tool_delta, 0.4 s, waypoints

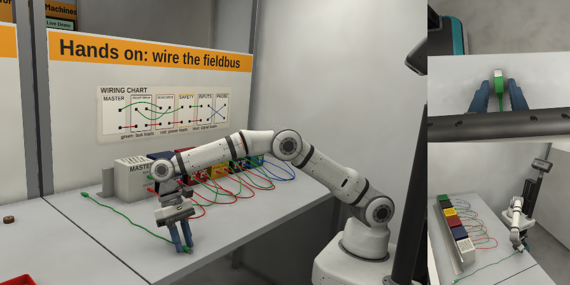R -54 494 859, 35 89 -31, -65 -1 -76, 30. Base. Camera 510, 1 21 98, 100 -6 0

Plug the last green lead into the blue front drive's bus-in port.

R500500500500500500472
